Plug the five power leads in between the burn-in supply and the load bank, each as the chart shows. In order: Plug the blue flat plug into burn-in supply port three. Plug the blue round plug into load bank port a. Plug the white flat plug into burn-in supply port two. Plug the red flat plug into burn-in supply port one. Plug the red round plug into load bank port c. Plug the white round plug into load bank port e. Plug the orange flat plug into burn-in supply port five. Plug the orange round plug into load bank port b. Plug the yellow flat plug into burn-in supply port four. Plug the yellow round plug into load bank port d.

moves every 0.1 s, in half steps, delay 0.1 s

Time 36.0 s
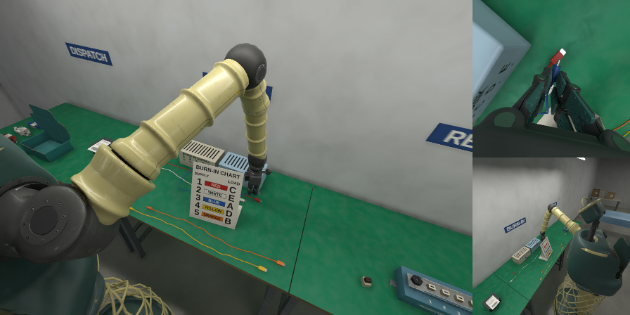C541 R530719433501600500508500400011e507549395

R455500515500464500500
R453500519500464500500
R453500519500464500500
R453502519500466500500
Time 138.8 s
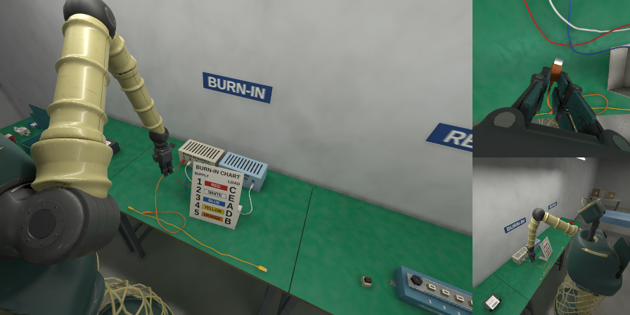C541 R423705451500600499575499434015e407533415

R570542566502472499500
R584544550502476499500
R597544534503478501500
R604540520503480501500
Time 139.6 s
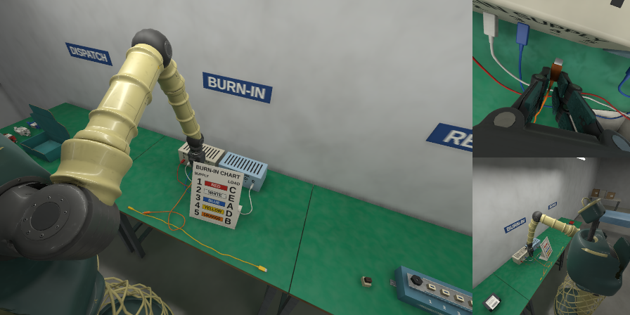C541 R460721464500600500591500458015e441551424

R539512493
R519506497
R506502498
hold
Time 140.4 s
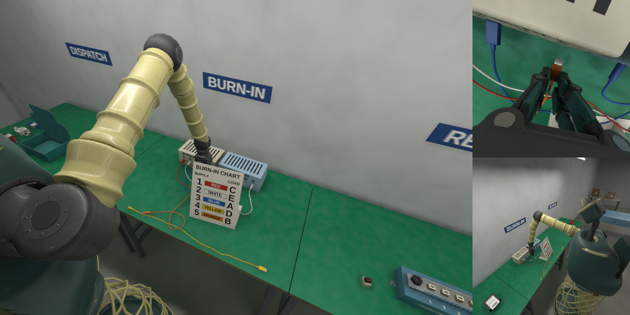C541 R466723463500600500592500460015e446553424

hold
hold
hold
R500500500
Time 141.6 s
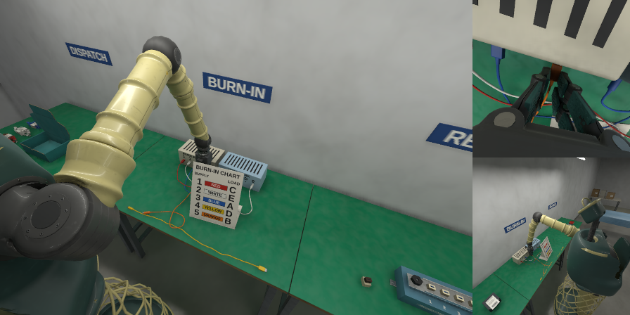C541 R465723468500600500592500460015e445555425

R501498502
R505498504
R506498506
R503500505
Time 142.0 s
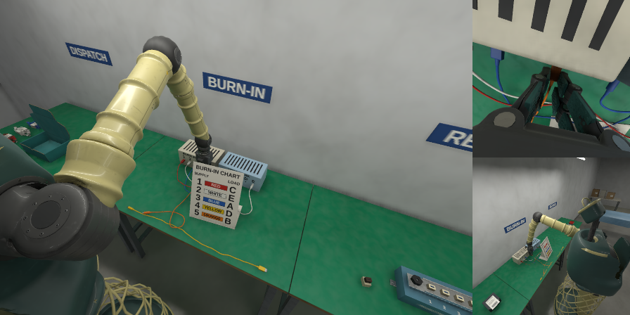C541 R466723468500600500592500460015e445555425

R503500505
R503500508
R502500511
R503500512
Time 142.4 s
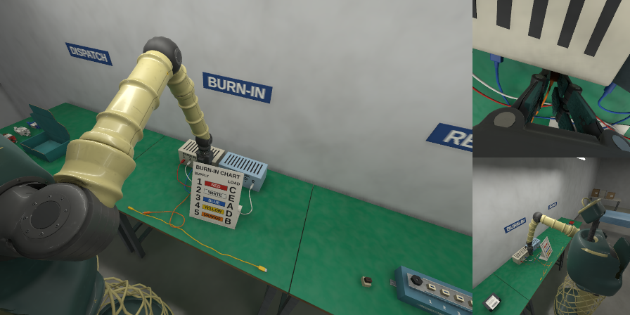C541 R467723469500600500591500460015e445555425

R506500513
R507500514502498499500
R506500513
R503500512
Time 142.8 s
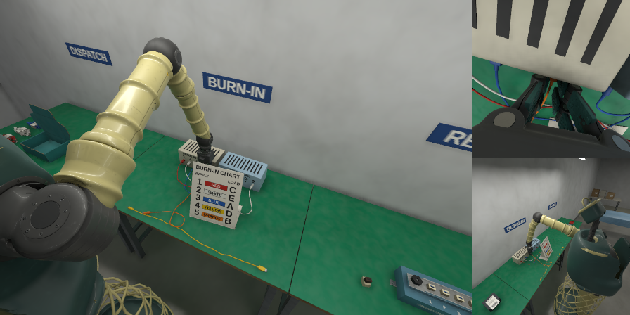C541 R467723470500600499592500460015e445556426

R504500514
R507500517
R508500519
hold
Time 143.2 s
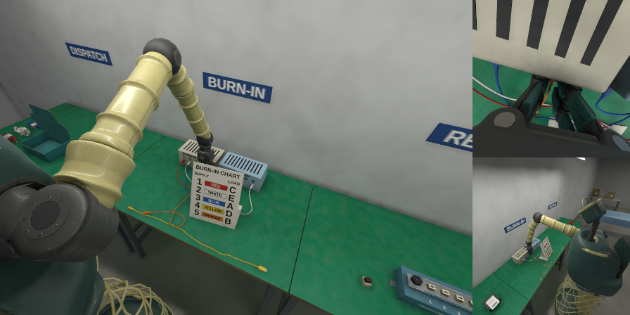C541 R467723470500600498592500460015e445556426

R501502502500500500500
hold
hold
hold
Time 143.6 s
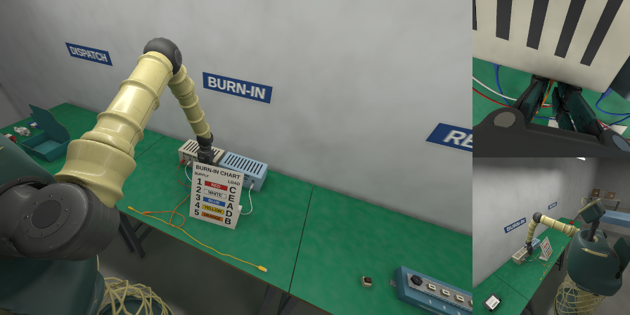C541 R467723470500600498592500460015e445556426

hold
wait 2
R500502500
R498502497
R498504497
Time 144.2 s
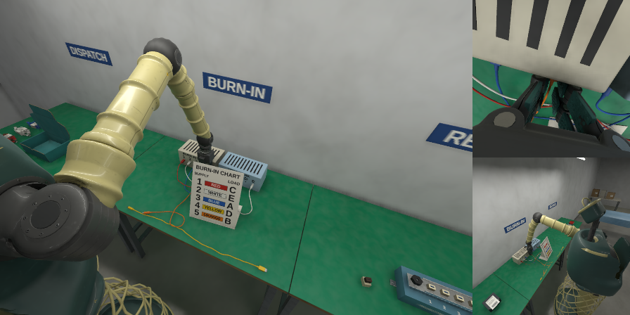C541 R467723470500600499592500460015e445556426

hold
hold
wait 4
R498502497498500501515
R499502498498500501509
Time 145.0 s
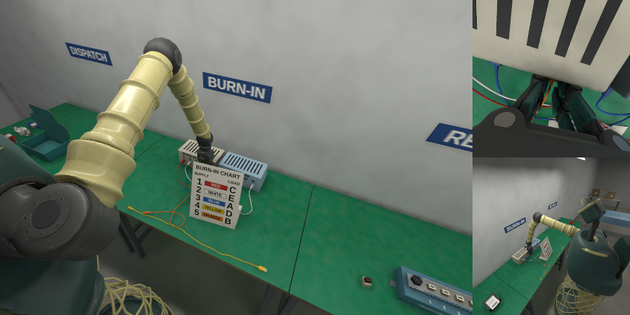C541 R467723470500600499592500460015e445556426

hold
R500498500
hold
hold
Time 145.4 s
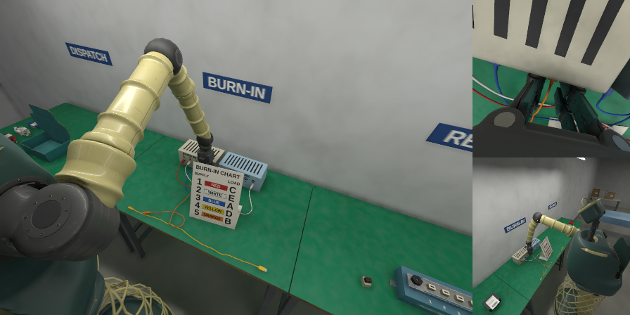C541 R467723470499600498592500460024e445556426

hold
hold
R498482497500498500500
R493464493502496499500
R478452486503490498500
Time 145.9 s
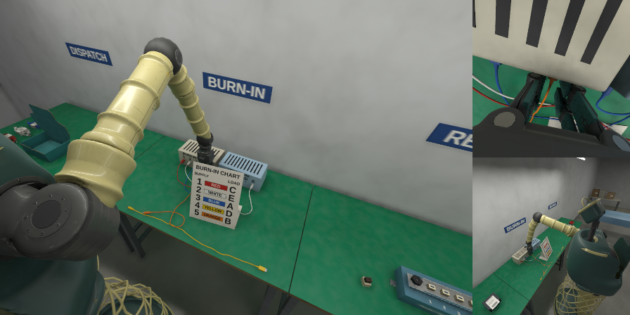C541 R467720470499600498592500461024e445552424

R461452478502482499500
R447462475500472500500
R443474475500466500500
R441482477500464500500
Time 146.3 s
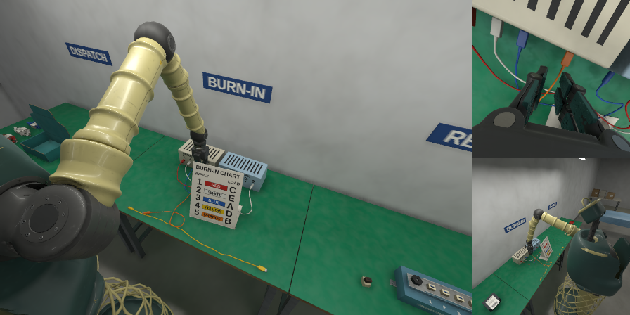C541 R458711465500600500597500477024e440542421

R447488478500466500500
R467494486498480501500e504488495
R489498495e528496496
Re540500495
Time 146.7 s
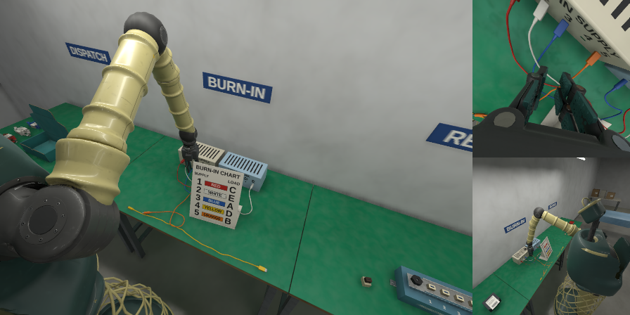C541 R449709461500600500600500496024e440539420

Re540500495
R500498500500500500500e540500495
Re540502495
Re542504494
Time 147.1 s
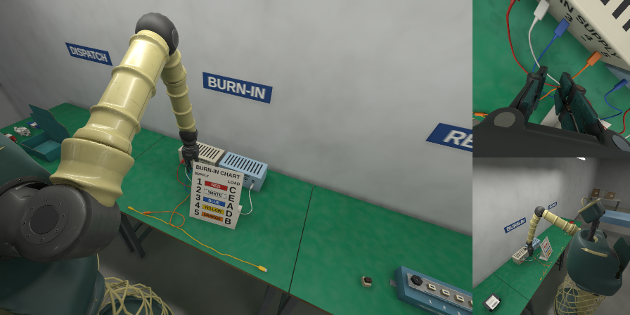C541 R449709462500600500600500496024e449539419

Re541504492
Re543506493
Re543506493
Re545506492
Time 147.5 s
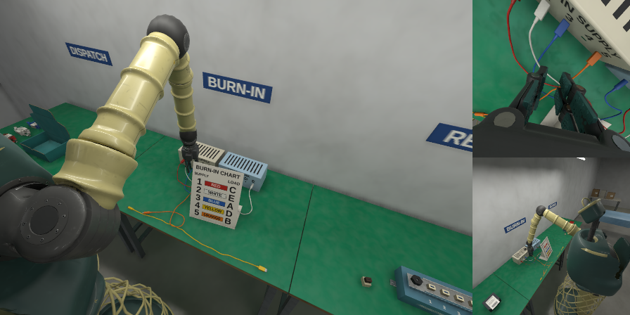C541 R449709462500600500600500496024e455540417

Re548512492
Re551512490
Re553514489
Re558516486
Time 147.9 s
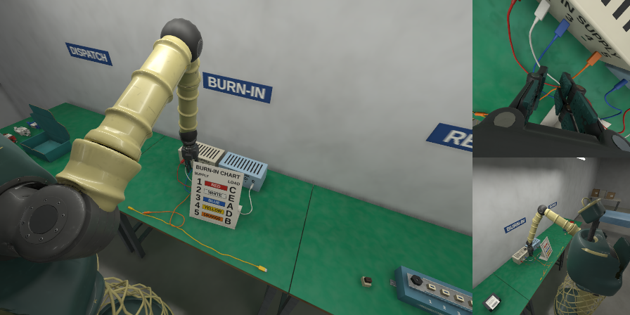C541 R449709462500600500600500496024e468542415

R497500499e562520485
R483498492500488500500e537510490
R461492485500474500500e502498499
R447490478500466500500
